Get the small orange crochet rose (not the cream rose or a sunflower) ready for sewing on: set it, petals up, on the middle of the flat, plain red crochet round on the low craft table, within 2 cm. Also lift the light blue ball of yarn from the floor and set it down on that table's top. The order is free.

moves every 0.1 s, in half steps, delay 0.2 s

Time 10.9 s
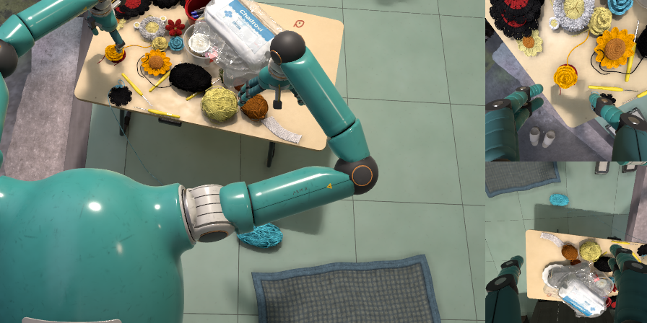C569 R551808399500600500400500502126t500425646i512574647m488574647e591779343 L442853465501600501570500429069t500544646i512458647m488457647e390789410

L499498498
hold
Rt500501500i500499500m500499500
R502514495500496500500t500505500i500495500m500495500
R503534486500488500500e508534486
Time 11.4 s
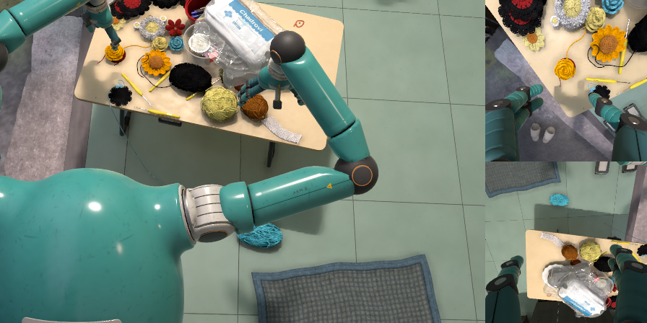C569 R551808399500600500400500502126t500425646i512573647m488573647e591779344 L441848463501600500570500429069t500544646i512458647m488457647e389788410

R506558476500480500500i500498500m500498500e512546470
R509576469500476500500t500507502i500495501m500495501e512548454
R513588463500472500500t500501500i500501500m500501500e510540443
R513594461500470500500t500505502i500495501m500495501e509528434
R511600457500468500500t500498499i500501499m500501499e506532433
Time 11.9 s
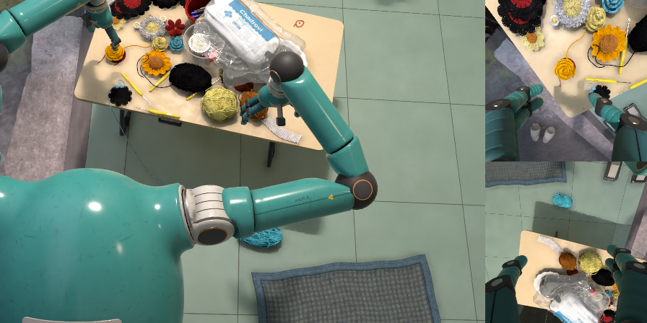C569 R554825393500600500401500483117t500433647i512567647m488567647e594790334 L441849463501600500570499429069t500544646i512458647m488457647e389788410

R511602457500468500500t500504501i500496501m500496501
R512598459500468500500t500497499i500502499m500502499
R513598461500466500500t500498499
R513600461500468500500
R512602459500468500500
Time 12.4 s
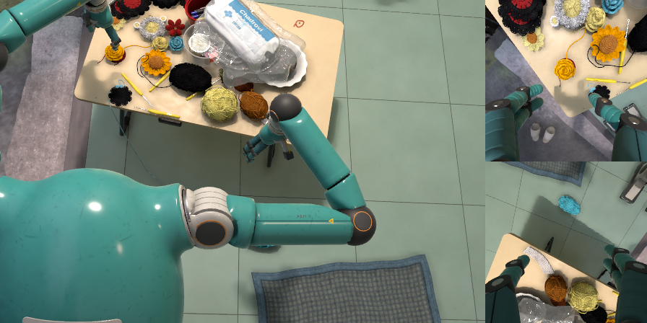C569 R557852382500600500411500454117t500432646i512567647m488567647e594801317 L441848463501600500570500429069t500544646i512458647m488457647e389788410

R511600457500468500500
R512600459502468499500
R514602458502468499500
R513600456500468500500
R511598457500468500500
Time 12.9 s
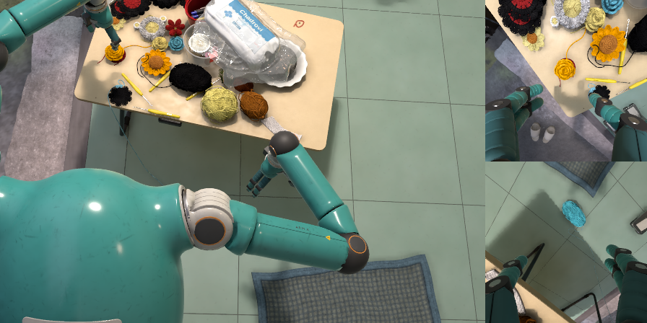C569 R561880370500600500429500429120t500431646i512568647m488568647e591807304 L441848463501600500570499429069t500544646i512458647m488457647e389788410

R511596457500468500500e487520477
R512598459500468500500e486526480
R510600464502468499500e485532489
R507602467502468499500e485536495
R505604468500468500500e483544500
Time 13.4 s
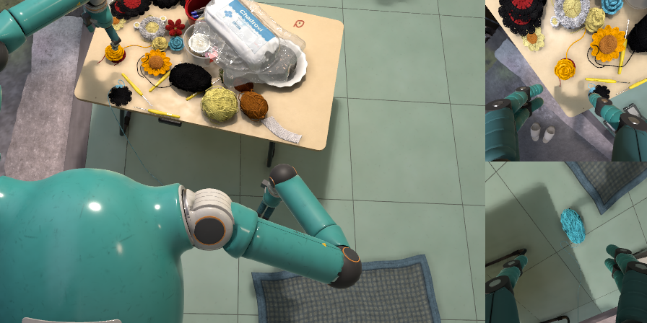C569 R564907359500600500454500411120t500431646i512568647m488568647e588814298 L441848463501600500570500429069t500544646i512458647m488457647e389788410

R501600476500470500500e481548505
R501592485500474500500e479548508
R498576490500484500500
R498560494500494500500
R497536499
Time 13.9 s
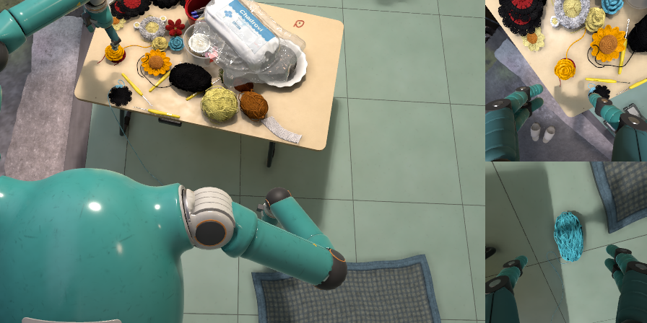C569 R564933353500600500477500403120t500431646i512568647m488568647e583826300 L441848463501600500570500429069t500544646i512458647m488457647e389788410

R498514501
hold
R502500499
hold
R499514498500498500500
R499534496502494499500
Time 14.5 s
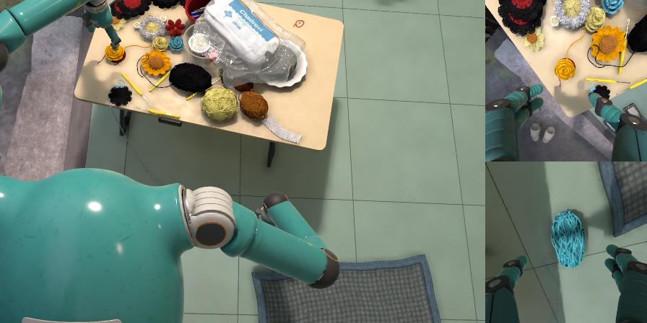C569 R564938353500600500478500403120t500431646i512568647m488568647e581829301 L441848463501600500570499429069t500544646i512458647m488457647e389788410

R496556495502492499500
R494572496500490500500e469548514
R496576495500492500500e465552516
R497570497
R499554498
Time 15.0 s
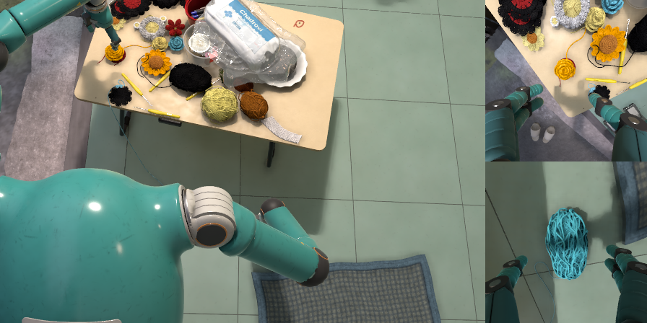C569 R563954352500600500485500401120t500431646i512568647m488568647e575839304 L441849463501600500570500429069t500544646i512458647m488457647e389788410

R500540500
R499524498
hold
hold
Rt500501500i500499500m500499500
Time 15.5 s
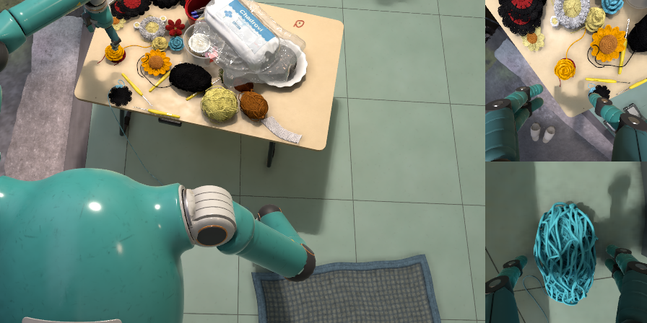C569 R563963352500600501485501401120t500431646i512568647m488568647e570845307 L441848463501600500570500429069t500544646i512458647m488457647e389788410

Rt500510500i500491500m500491500
Rt500512500i500488500m500488500
Ri500488500m500488500
Rt500506500i500489500m500489500
Rt500504500i500488500m500488500
Rt500504500i500488500m500488500
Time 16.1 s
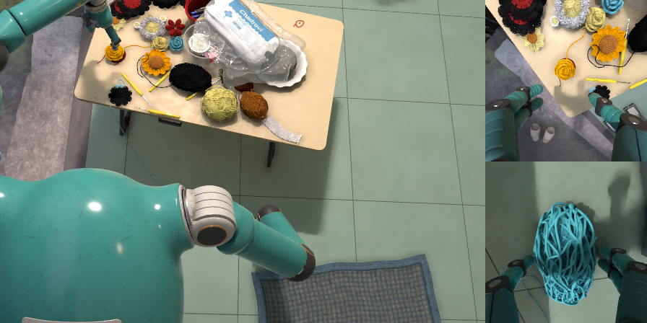C569 R563963352500600501485501401094t500443646i512555647m488555647e570845307 L441848463501600500570499429069t500544646i512458647m488457647e389788410

Rt500506500i500488500m500488500
Rt500508500i500488500m500488500
Rt500509500i500488500m500488500
Rt500509500i500488500m500488500
R499490503t500510500i500495500m500495500
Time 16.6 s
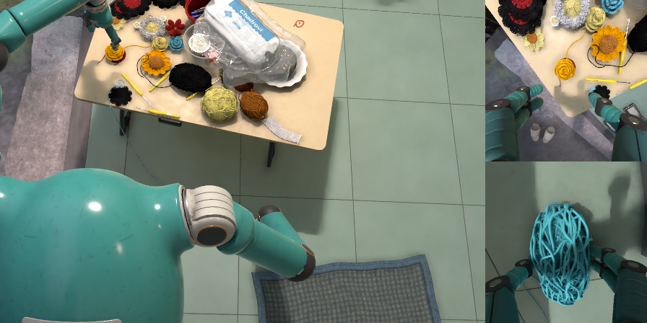C569 R563963352500600500485500401070t500451646i512538647m488538647e570845307 L441849463501600500570499429069t500544646i512458647m488457647e389788410

R497474503t500510500i500495500m500495500
R493454505t500500499i500498499m500498499
R490440506t500506499i500492499m500492499
R483428511500498500500t500512498i500487497m500487497e523466482
R481420516t500518498i500485497m500485497e522466485
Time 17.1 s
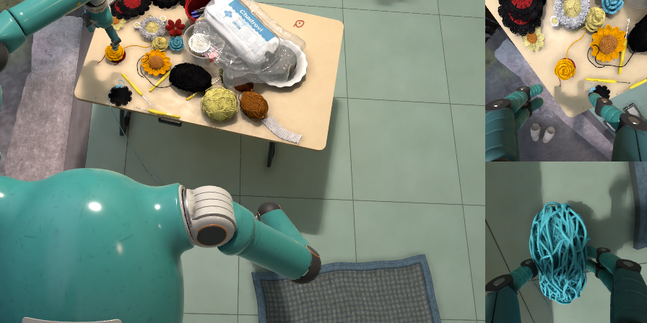C569 R561954353500600501485501401061t500455646i512533647m488533647e575840304 L441849463501600500570499429069t500544646i512458647m488457647e389788410

R481424516t500518497i500486497m500486497
R482434514t500516497i500487497m500486497
R488456509t500515497i500487498m500487498
R495482504t500514498i500488498m500487498
R498498501t500511498m500490498
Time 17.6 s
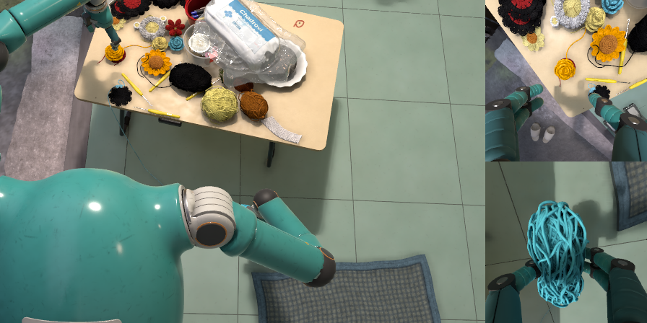C569 R557936356501600501486501401038t500467644i512522645m488522645e580831302 L441848463501600500570499429069t500544646i512458647m488457647e389788410

Rt500508499i500492499m500492499
Rt500505500i500495500m500495500
Rt500503500i500496500m500496500
Rt500503500i500497500m500496500
Rt500504499m500496499
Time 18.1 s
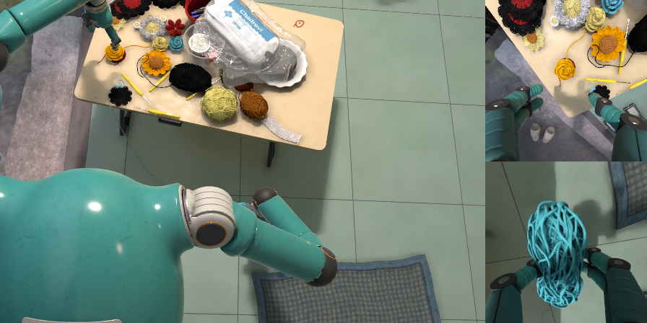C569 R557936356500600500486501401039t500465646i512522647m488522647e580831302 L441849463501600500570499429069t500544646i512458647m488457647e389788410

Rt500504499i500496499
Ri500496499m500496499
R501496502t500504500
R505476509i500496499m500496499
R512452515498502501500
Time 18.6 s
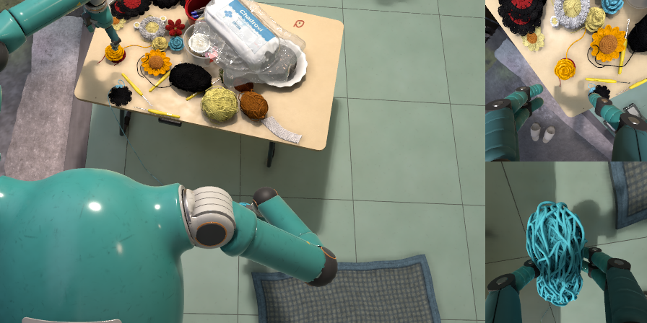C569 R557935357500600501486501401043t500462646i512523647m488523647e580831302 L441849463501600500570499429069t500544646i512458647m488457647e389788410

R515432522m500496499e527458509
R517420528t500507499m500495499e530450510
R520412529t500508499i500495499e532440516
R519406531500502500500e531434518
R519404533500504500500e526434518
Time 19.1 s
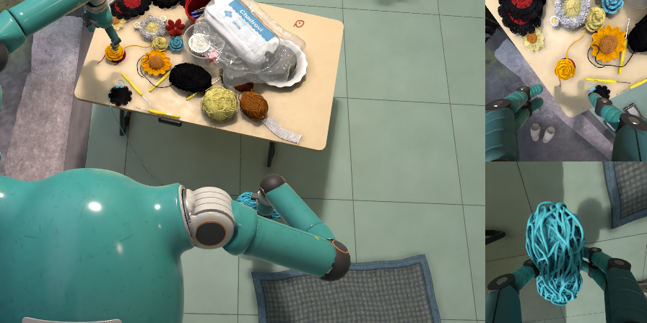C569 R561914364500600500485500401045t500462646i512523647m488523648e588819305 L441848463501600500570499429069t500544646i512458647m488457647e389788410

R519404533500506500500t500507499e522436517
R519404533500506500500e518438514
R519406533500506500500t500506499e513446512
R520406535i500496499m500496499e509458507
R522406534498504501500
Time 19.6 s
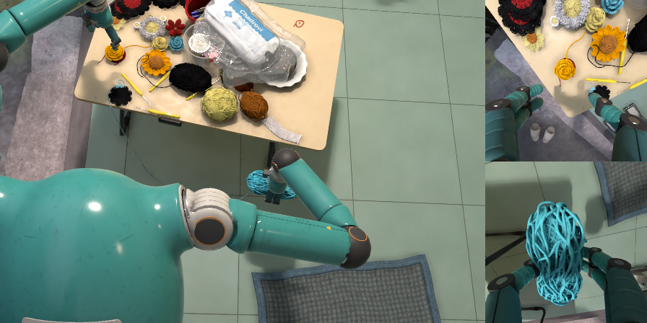C569 R566891372500600500480500402044t500462646i512523648m488523648e593802309 L441849463501600500570499429069t500544646i512458647m488457647e389788410

R523408536498506501500
R524410544500506500500
R524420555500506500500m500495498
R525430570500506500500t500507499i500495498
R527448580500506500500
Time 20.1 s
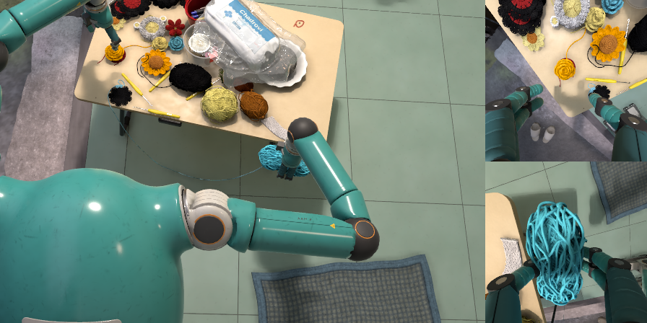C569 R572866383500600500475500403045t500462646i512523648m488524648e595794314 L441848463501600500570499429069t500544646i512458647m488457647e389788410

R528466588500504500500t500508499i500494498m500494498
R526486593500504500500t500509499i500493499m500493499
R524498596500504500500t500510499m500492499
R525504587499504498500
R526504578501506497500t500508499i500494498m500494498e439384614
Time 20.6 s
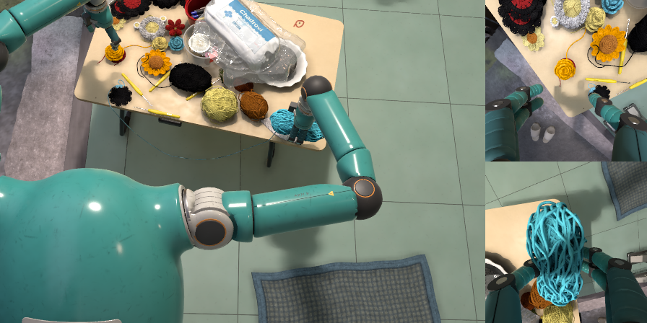C569 R578859407499600499471499404043t500463646i512522647m488523647e593779337 L441848463500600500570500429069t500544646i512458647m488457647e389788410

R523510570t500506499i500495498m500495498e436434600
R516542563t500505499m500496498e437478597
R511556556i500496499m500496499e449514584
R506564532t500505499i500497499m500496499e471532552
R502558512e491534527
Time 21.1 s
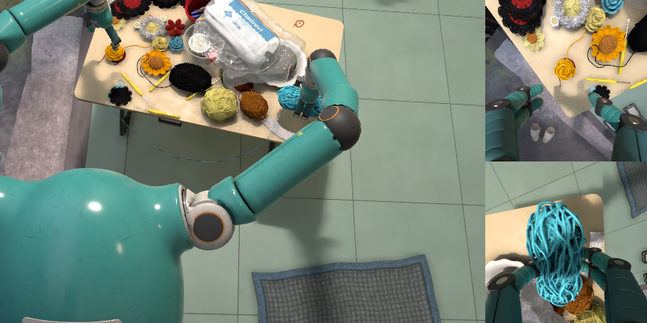C569 R583866425500600499468499405043t500462646i512522647m488523647e576764366 L441849463501600500570500429069t500544646i512458647m488457647e389788410

R501542502t500507499i500496499e495526510
R502528499502500499500t500509499i500494499m500494499e500518504
R502512499t500510499i500493498m500493498
R501502497
Rt500508499
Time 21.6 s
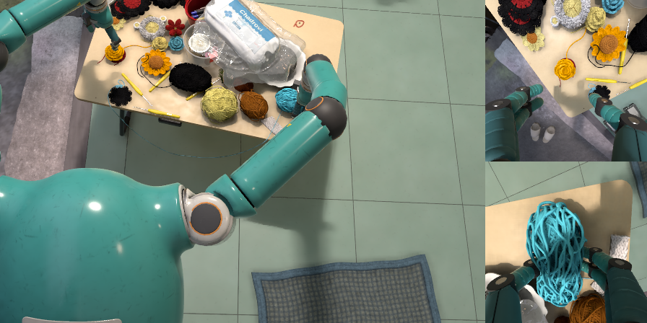C569 R584876427500600500468500405043t500463646i512523647m488523647e574770370 L441848463501600500570500429069t500544646i512458647m488457647e389788410

Rt500506499i500495499m500495499
Rt500505499i500496499m500496499
hold
Ri500496499m500496499
hold
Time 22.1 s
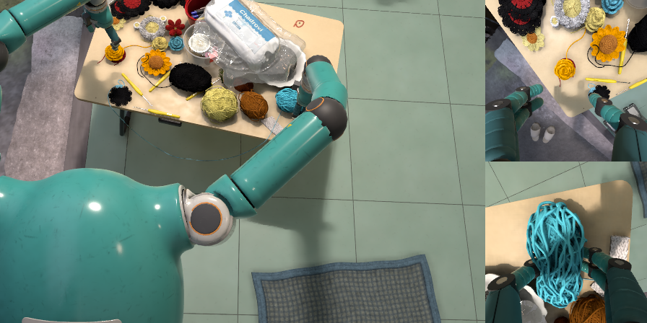C569 R584876427500600500468500405043t500462646i512523647m488523647e574770370 L441849463501600500570499429069t500544646i512458647m488457647e389788410

Rt500508499i500495499m500494499
Ri500494499
Rt500507499i500496499m500496499
Rt500497501i500510501m500510501
Rt500483501i500528501m500528501
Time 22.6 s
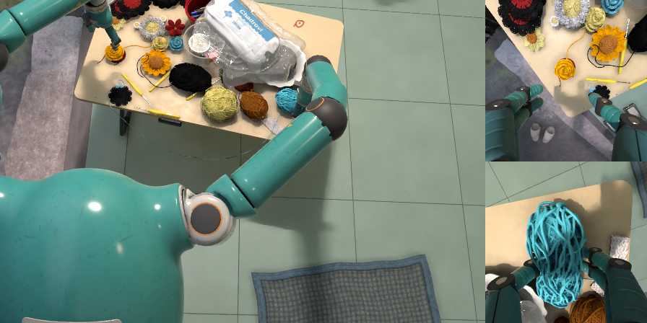C569 R584876427500600500468500405043t500462646i512523647m488523647e574770370 L441849463501600500570499429069t500544646i512458647m488457647e389788410

Rt500478500i500535499m500535499
Rt500479498i500531497m500531497
Rt500488498i500517497m500517497
Rt500496499i500506499m500506499
hold
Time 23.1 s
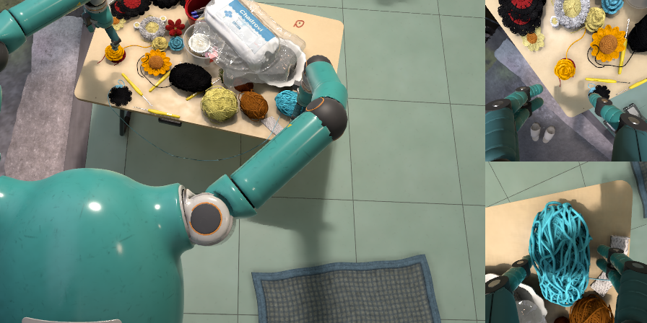C569 R584876427500600500468500405107t500437645i512561646m488561646e574770370 L441848463501600500570499429069t500544646i512458647m488457647e389788410

hold
Ri500499500
R500494500
R500476500e511494485
R500456500e520490475
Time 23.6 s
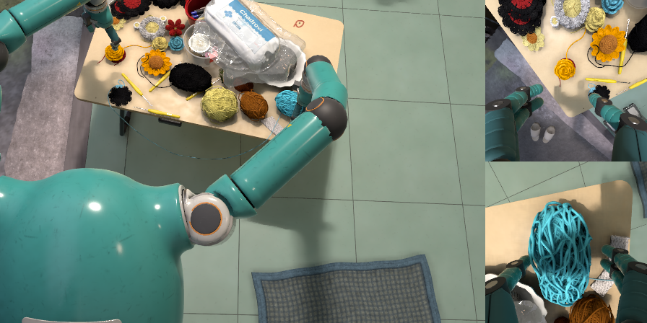C569 R584875427500600500468500405106t500438645i512560647m488561647e574770370 L441849463501600500570499429069t500544646i512458647m488457647e389788410

R500440500
R501428497
R502422493
R499420487
R499430486
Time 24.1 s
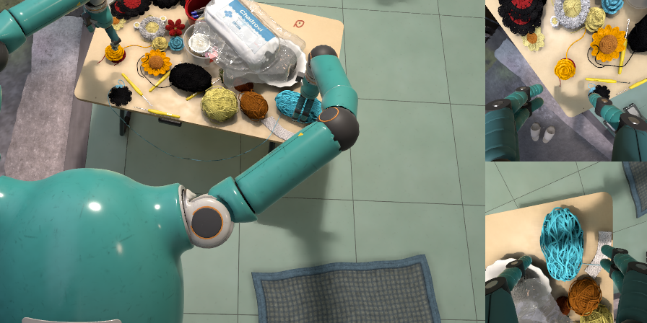C569 R584859426500600500468500405106t500438645i512560646m488561647e580766360 L441849463501600500570499429069t500544646i512458647m488457647e389788410

R499448487
R499474492
hold
hold
hold
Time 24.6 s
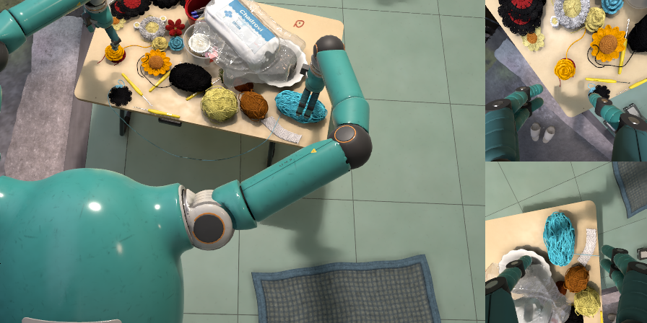C569 R584847424500600500468500405106t500438645i512560646m488561647e584765353 L441849463501600500570499429069t500544646i512458647m488457647e389788410

hold
hold
hold
hold
hold
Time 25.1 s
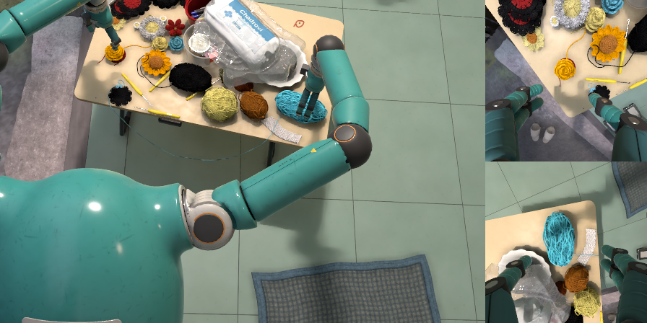C569 R584847424500600500468500405106t500438645i512560646m488561647e584765353 L441849463501600500570499429069t500544646i512458647m488457647e389788410

hold
hold
hold
hold
hold
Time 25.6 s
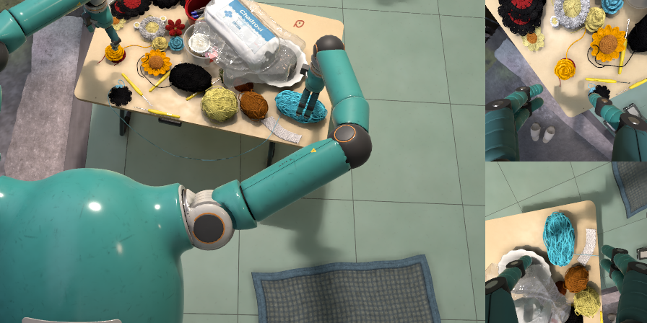C569 R584847424500600500468500405106t500438645i512560646m488561647e584765353 L441848463501600500570499429069t500544646i512458647m488457647e389788410

done
